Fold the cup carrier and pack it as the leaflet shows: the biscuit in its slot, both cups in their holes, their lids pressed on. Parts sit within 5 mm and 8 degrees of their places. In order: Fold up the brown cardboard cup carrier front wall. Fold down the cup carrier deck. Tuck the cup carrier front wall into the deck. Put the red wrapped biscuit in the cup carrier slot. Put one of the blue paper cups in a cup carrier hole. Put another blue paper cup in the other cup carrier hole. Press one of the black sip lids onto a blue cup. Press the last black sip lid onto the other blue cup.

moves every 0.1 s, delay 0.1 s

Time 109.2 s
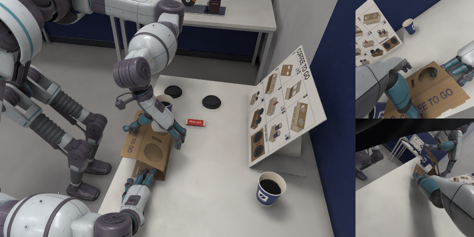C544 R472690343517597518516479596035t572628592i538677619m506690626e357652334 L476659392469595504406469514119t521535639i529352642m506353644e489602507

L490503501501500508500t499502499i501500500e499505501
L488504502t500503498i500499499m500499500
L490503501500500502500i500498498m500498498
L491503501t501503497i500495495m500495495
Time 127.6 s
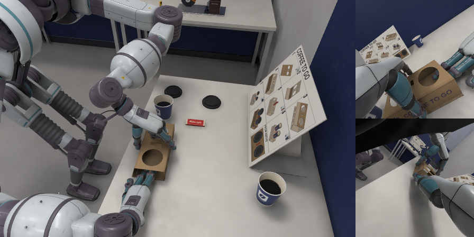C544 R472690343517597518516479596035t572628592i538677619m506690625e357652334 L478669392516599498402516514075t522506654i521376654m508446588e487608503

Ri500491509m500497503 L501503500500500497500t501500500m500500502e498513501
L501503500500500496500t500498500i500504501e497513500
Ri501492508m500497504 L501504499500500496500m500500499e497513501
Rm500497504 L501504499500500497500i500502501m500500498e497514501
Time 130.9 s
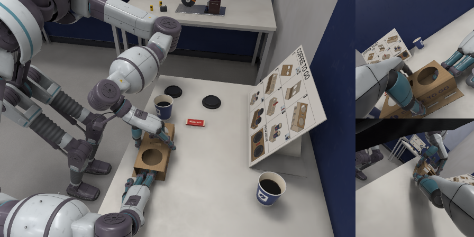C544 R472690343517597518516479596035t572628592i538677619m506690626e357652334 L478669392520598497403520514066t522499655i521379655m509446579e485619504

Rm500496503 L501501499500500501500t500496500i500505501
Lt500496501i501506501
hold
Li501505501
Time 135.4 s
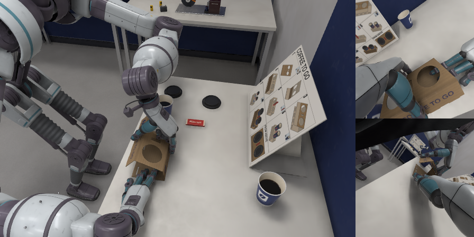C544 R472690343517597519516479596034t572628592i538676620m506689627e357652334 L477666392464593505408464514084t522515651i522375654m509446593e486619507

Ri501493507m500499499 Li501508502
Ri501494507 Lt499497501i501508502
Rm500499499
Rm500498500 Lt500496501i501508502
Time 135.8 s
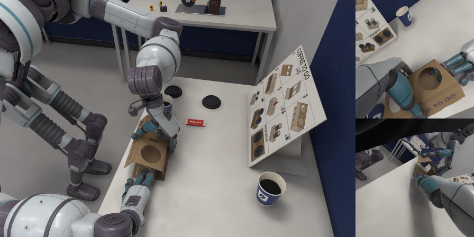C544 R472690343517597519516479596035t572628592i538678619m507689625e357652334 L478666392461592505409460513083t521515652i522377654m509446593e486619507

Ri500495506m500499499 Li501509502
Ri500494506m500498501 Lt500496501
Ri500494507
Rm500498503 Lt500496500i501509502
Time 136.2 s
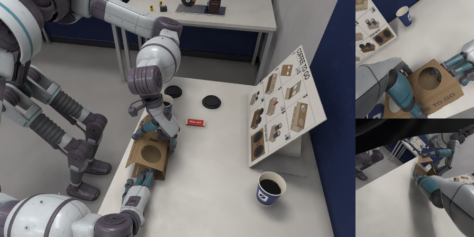C544 R472690342517597518516479596035t572628592i538678618m507689624e357652334 L478666392461592505409460513081t521513652i522377654m509446593e486619507

Ri500493507
Rm500503498 Li501510502
Rm499502499 Lt500497500
Ri500492508m499501500 L499501499
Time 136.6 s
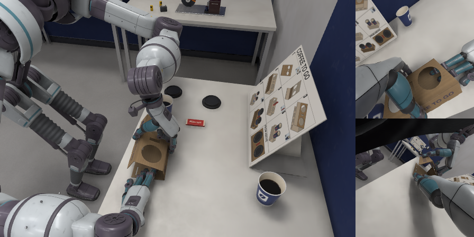C544 R472690343517597518516479597036t572628592i538678618m507690624e357652334 L478666393461592505409460513079t522511652i521378655m509446593e486619507

Ri500491509m500497504 Li502509502
Ri499491509m500498503
Ri499491510 L498501499500501499500
Ri499490510m500498503 L497501499499500496500
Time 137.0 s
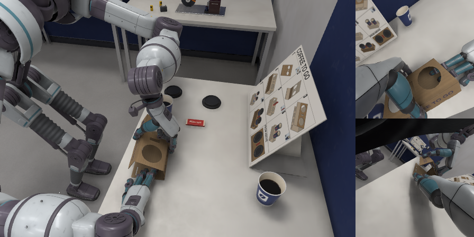C544 R472690343516597518516479597036t572628592i538678618m506691624e357652334 L478666393460592505409460513077t522510651i522379655m509446593e486619507

L495500499499499492500
Ri499490510 L494499499498499489500
Ri499491510 L494498499498500485500
Rm500498503 L494498500498500483500
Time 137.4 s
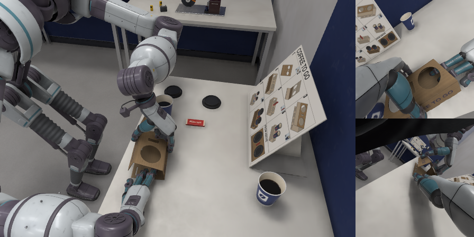C544 R472690343517597518516479597035t572628592i538677619m506690625e357652334 L476666392472596503405472512076t522510651i523381655m509446593e486619507

L494499499498500483500e502489495
Ri498490510 L496501499498500483500t499491503i500511502e501489495
Rm500499502 L500503500498500484500t499492503i500509501e500492495
Rm500498503 L503504500498500487500i500508501e500494496
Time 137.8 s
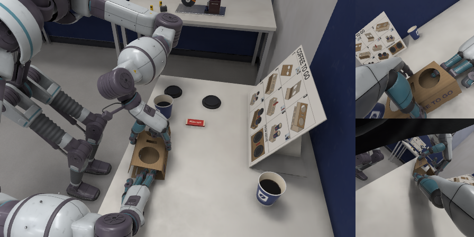C544 R472690343517597518516479597035t572628592i538677619m506690625e357652334 L476666392496600500401496512072t521508652i523386657m509446593e486615506

L504506499499500491500t500496502
Ri499490510m501495505 L503504499500500494500t500496501
Ri499490510m501494506 L501503499500500497500i499505501
Ri499490510m501498501
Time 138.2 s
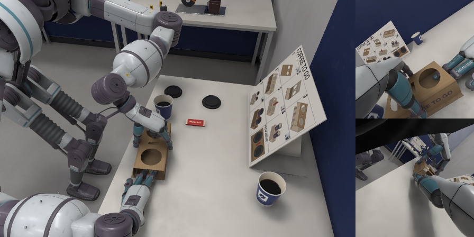C544 R472690343517597519516479596034t572628592i538676620m506689627e357652334 L477667392508600499401508512071t521508653i523387657m509446593e486613504

Ri498491510m501500499 Li499504501
Rm501500498 L501502499500500500500t500496501
Ri498492509m501500498 Lt500497501i499503500
Ri499492508m501500498 Li500502500
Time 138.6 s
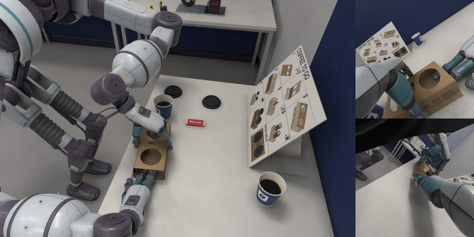C544 R472690343517597519516478596034t572628592i538676621m506688628e357652334 L477667392509600498401509512070t521507654i522386657m509446593e486613504

Rm501500497 Lt501497501i500501500
Ri499493508 L502502499i500500499
Rm501497500 L503502499500500501500
Ri499492508m501501497 L503502499500500502500i501500500
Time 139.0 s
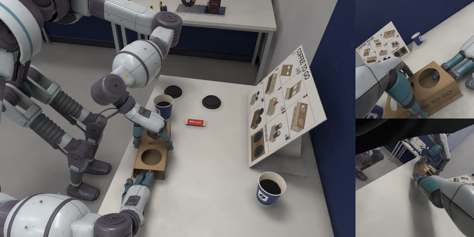C544 R472690343517597519516479596035t572628592i538678620m507689625e357652334 L477668392508600498401509512071t521507654i521385656m509446593e486613504

Rm500504494 Li500503501
Rm500505494 Li501505502
Rm499501501 Lt501498500i500503501
Rm499500502 Lt502498500
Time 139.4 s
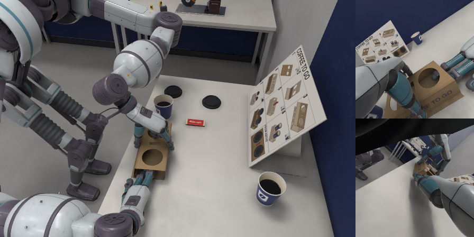C544 R472690343517597518516479597037t572628592i538678619m507692620e357652334 L478668392507600498401507512071t521507654i522384656m509446593e486614505

Rm500498504 Lt502498500
Rm500497504 L501502500i501502500
Li500501500
Lt500496501i500499500
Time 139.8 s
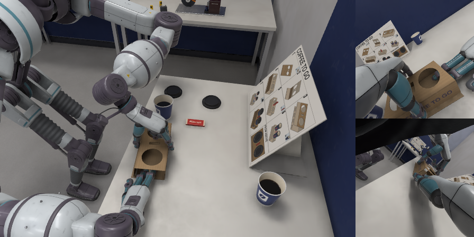C544 R472690343517597518516479597036t572628592i537678619m506691624e357652334 L478668392507600498401507512071t522507653i522385656m509446593e486614505

Ri499491510m500499502 L500501499t499493501i499500500m500500497
Rm500498503 L499501499m500501496
Li500503501
L499501500t501497501m500500496
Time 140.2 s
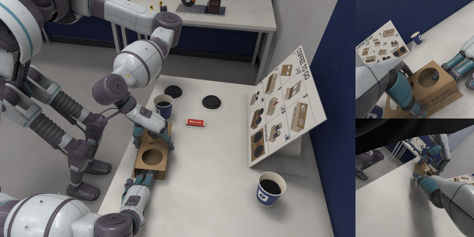C544 R472690343517597518516479597036t572628592i537678619m506691625e357652334 L477668392507600498401507512069t521504654i521382656m509446590e486614505

Ri499491509 Li501503500m500500496
Li501506501m500500496
Lt500492501i500508501m500500496
Ri499491509m500498502 Lt500495501i500502500
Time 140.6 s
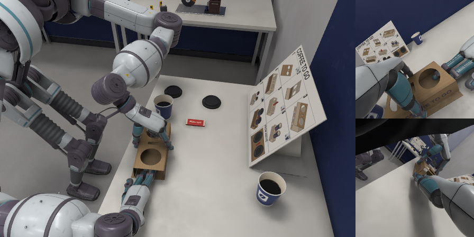C544 R472690343517597518516479597035t572628592i537677619m506690625e357652334 L477667392507600498401507512070t521506654i522385657m509446585e486614504

L501503499t500494501i500500499m500499498
Lm500499501
Rm500498503 L501503499501500500500
L501504500501500499500
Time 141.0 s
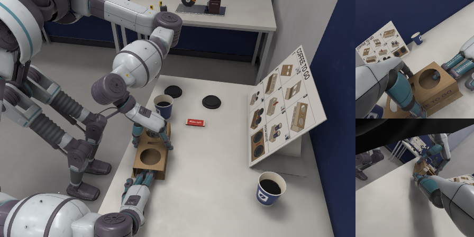C544 R472690343517597518516479597035t572628592i537677620m506690625e357652334 L477667392508600498401508512070t521506653i522385657m509445583e486614504

L500504500500500498500
Rm500498502 L500504500500500498500
Ri500491509m500499501 L501504500500500498500
L501504499
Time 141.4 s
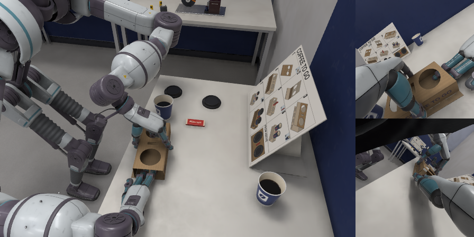C544 R472690343517597518516479597035t572628592i537677620m506690626e357652334 L477668392511599498401511512070t521506653i522385657m509445584e486614504

Ri500492509m500498502 L501504499500500499500
L500504500500500498500
L500505500
L500505500501500498500
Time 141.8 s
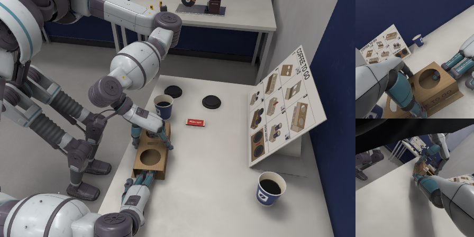C544 R472690343517597518516479597035t572628592i538677619m506690625e357652334 L477668392514599498402514512070t521506653i522385657m509445584e486614503

L500505500
Ri500492508
L501504500500500500500
Ri500491508
Rm500497503
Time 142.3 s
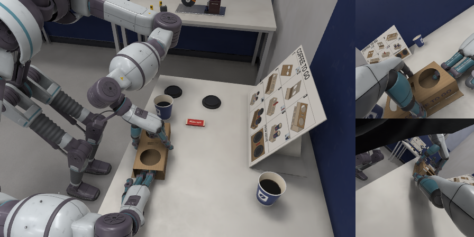C544 R472690343517597518516479597035t572628592i538677619m506690625e357652334 L477668392515599498402515512070t521506653i522384657m509445584e486614503

R501505499496501501500
R501502499497500501500i499490510
R501499495499500500500i499490510
R500497490500500500500i499490510m499498503
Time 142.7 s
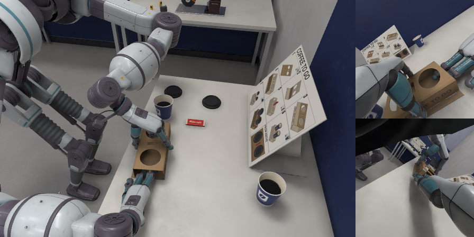C544 R472690343516597519516479596034t572628592i538676620m507689626e357652334 L477668392515599498402515512070t521506653i522384657m509445584e486614503

R498496482m500501500 L501503500t500497501
R496496475i500495505m500502498 Lt500499500i500499500
R495490471i500498503 Lt500501500
R494481471497501500500i500505496 L500502500
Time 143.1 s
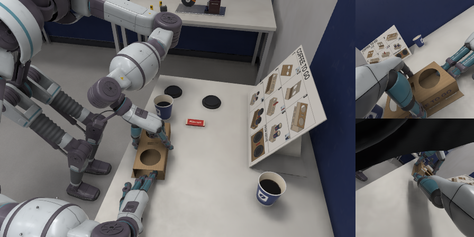C544 R471688336517597520515477596030t572628592i537668628m506689627e358650333 L477668392515599498402515512071t521507653i522385657m509445584e486614503

R494473473496501501500i501509491 Lt500501500i500499499
R495471476496500501500 Lt500501500i500498499
R497476482497500501500i500505495 L501497500t500504499i500494498
R499484488i500502498 L501492500500500502500t501505499i500489497m500500504e502494500
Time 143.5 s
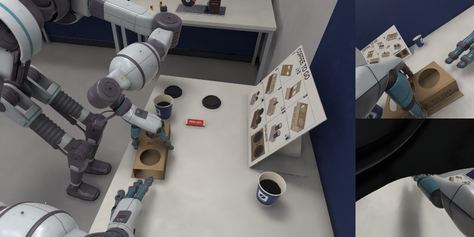C544 R469678325516597516516481597034t572628592i538675622m506689626e358644329 L477668392515599498402516512074t521509653i522384656m509445584e486614503

R500493494 L501483499500499504500t501505499i500485496m500500507e502491500
R500497497499500500500 L501474499501498506500i500488496m500500507e502488500
L501470500501498506500t499500500i500494498e503482500
L501472501501499505500t500499500m500500502e505473500
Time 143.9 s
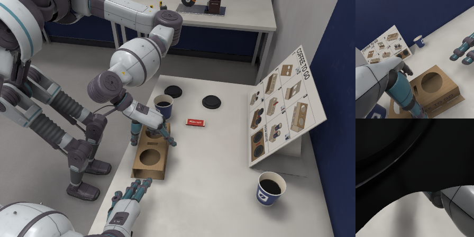C544 R469673322516598515516483597035t572628592i538677620m506689626e359641328 L477662392511599499401511511085t522515652i522373654m509445590e487610503

L502475502500501504500t499491502i499503501m500500502e506472503
L503478503500503503500t500488502i499507501e505479507
L506483506501507502500t500487501i500510501e506486513
L509488510502511501500t500488500i500510500e507489521
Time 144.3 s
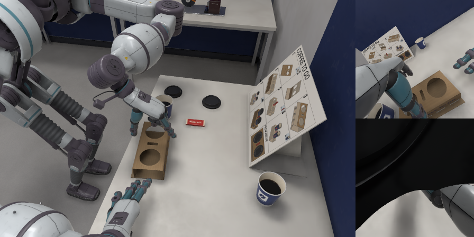C544 R468674322516598514516483597035t572628592i538677620m506689626e359641328 L477651393505600499401505512075t521507653i521377655m509446593e489600504

L511494514502515500500t500490500e508492529
L512495515501518499500t500490500i500506499e508491535
L512499517501519499500t500491498i500507499e508494538
L513499517501519499500t501490492i500510496e507495539
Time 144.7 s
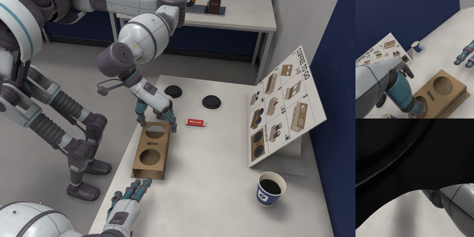C544 R468674322516598514516483597035t572628592i538677620m506689626e359641328 L482648398505600501405505532056t521493653i521388655m509445593e492596515

L513500517501519499500t502490486i501510491e505497539
L514499517501519499500t502490482i502510486e504496539
L513500517501519500500t501494488i502509484e503497539
L513501517501519500500t500495494i501504492e501498538
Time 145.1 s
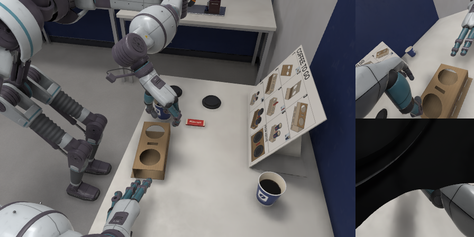C544 R469674321516598514516483597035t572628592i538677620m506689626e359641328 L487647405508600501418506556034t524479640i523403646m509445593e494594530

L514499516501519499500t500496498i501503495e500497537
L514500517501519499500t501499499i500499502e499497535
L513501517501519500500t501498499i500502501m500500498e498499534
L513500516501519500500t500501500i500502499m499500500e498497532
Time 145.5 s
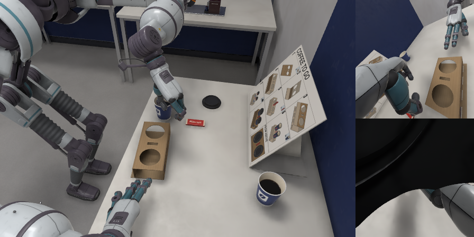C544 R468674322516598514516483597035t572628592i538677620m506689626e359641328 L493647412510600501436505577027t524474633i524408636m509445593e494592545

L513501516501519500500i501501497e497497529
L513502517501519500500t500498499i501502497m500500499e496497527
L513499516501519500500t500499500i500500499m501500500
L513501517502519500500i500501500
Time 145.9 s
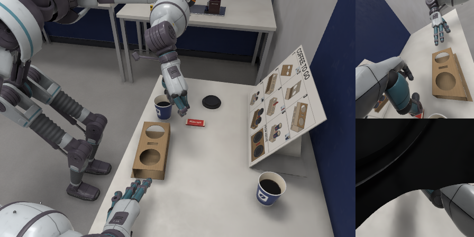C544 R469673321516598514516483597035t572628592i538677620m506689626e359641328 L498647419511599500460504592026t524474633i525410635m508445593e493590557

L513500517502519499500t500497500i500503500m500500499
L513499517501519499500t500499500i500500501m500500501
L513501516501518500500
L513507516501518500500t500501500i500499500m500500501
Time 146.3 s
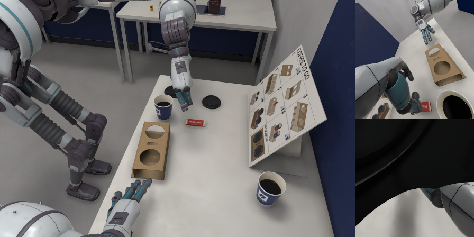C544 R468674322516598514516483597035t572628592i538677620m506689626e359640328 L503647425513599499487502599022t524472633i525412635m509445592e491589565

L511518514501516500500e498510509
L509532512501513500500e498516506
L506540508501509500500e498521503
L503542505501505500500e498522500
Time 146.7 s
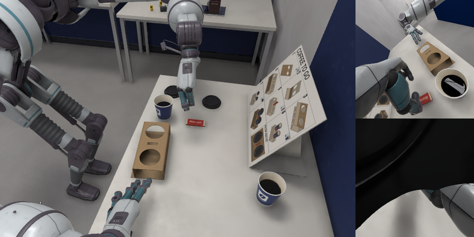C544 R468674322516598514516483597035t572628592i538677620m506689626e359641328 L508654431513599498510501600024t524472633i525411635m509446593e490594569

L500537502e498519499
L500525500e499513499
L500512500500500499500
L500506500
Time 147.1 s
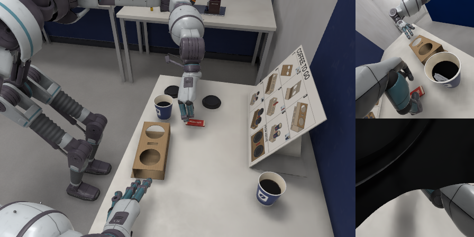C544 R469674322516598514516483597035t572628592i538677620m506689626e359641328 L509668433513599498514500599024t524472633i525411635m509446593e490601569

hold
hold
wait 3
L499499501
hold
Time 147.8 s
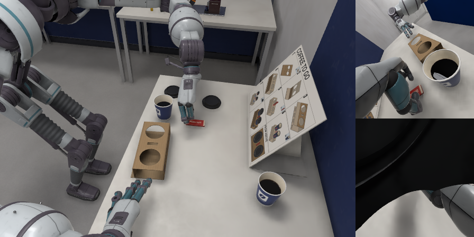C544 R468674322516598514516483597035t572628592i538677620m506689626e359641328 L509670432514599498514500599024t524472633i525411635m509446593e490602569

hold
hold
L501505499
L501509499
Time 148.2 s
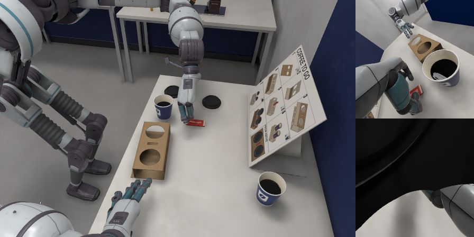C544 R468674322516598514516483597035t572628592i538677620m506689626e359641328 L509670433514599498514500599024t524472633i525411635m509446593e490602569

L501516498
L502519498
L502519499
L502514500
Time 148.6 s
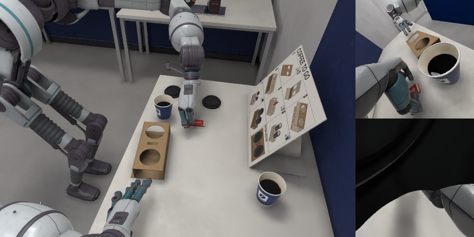C544 R468674322516598514516483597035t572628592i538677620m506689626e359641328 L509676432513599498514500599024t524472633i525411635m509446593e489605568

L501510500e500502499
L501506500
hold
L500503501i500499501
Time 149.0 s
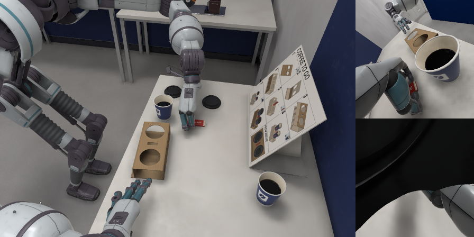C544 R468674322516598514516483597035t572628592i538677620m506689626e359641328 L510680432514599498514500599023t524472633i525412634m509446593e489607568

Lt500499500i500500501
Lt500495500i500504501
hold
hold
Lt500498500i500504501
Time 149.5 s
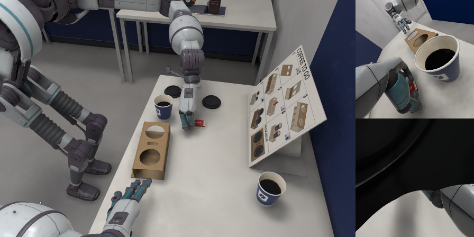C544 R468674322516598514516483597035t572628592i538677620m506689626e359641328 L510680432514599497514501599018t524468633i525415634m509446593e489607568

hold
Lt500499500i500504501
Lt500501500i500500501
Lt500499499i500501500m500500496
hold
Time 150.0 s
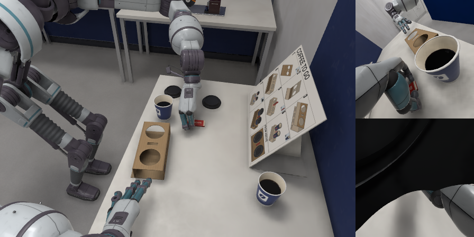C544 R468674322516598514516483597035t572628592i538677620m506689626e359641328 L510680432514599497514501599016t524468633i526417634m509446593e489607568

Lt500497499i500503500m500500496
Lm500500496
Lm500500496
Lm500500496
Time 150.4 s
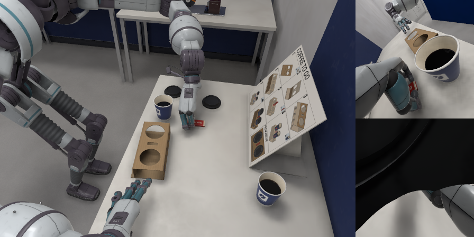C544 R468674322516598514516483597035t572628592i538677620m506689626e359641328 L510680432514599497514501599015t524467633i526417634m509445588e489607568

Lt500497499m500500496
Lm500500496
Li500503500
hold
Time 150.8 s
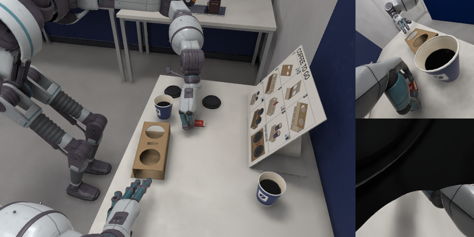C544 R468674322516598514516483597035t572628592i538677620m506689626e359641328 L510680432514599497514501599015t524466633i526417634m509445583e489607568

hold
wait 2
L501499501
L501494501
L500486501500499501500
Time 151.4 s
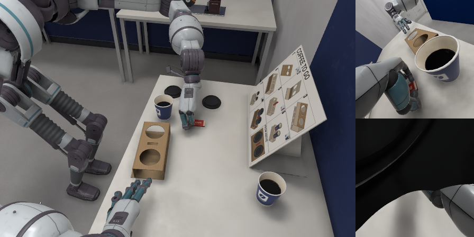C544 R468674322516598514516483597035t572628592i538677620m506689626e359641328 L510679432513599498514500599014t524466633i526417635m509445581e489607568

L499478499499498502500
L499469497496495505500
L498462496493492508500e499490509
L498456495491490510500e498489512
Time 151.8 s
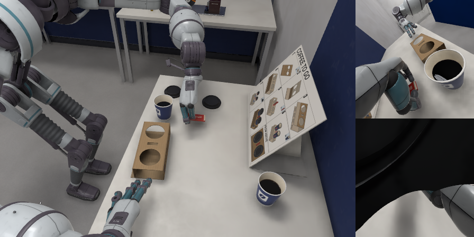C544 R468674322516598514516483597035t572628592i538677620m506689626e359641328 L509669431509599495509505599014t524466633i526417635m509445581e489605569

L497454495491490512500e497491512
L497457494491489512500e497495511
L496461494490489512500e497497511
L493469493490489512500
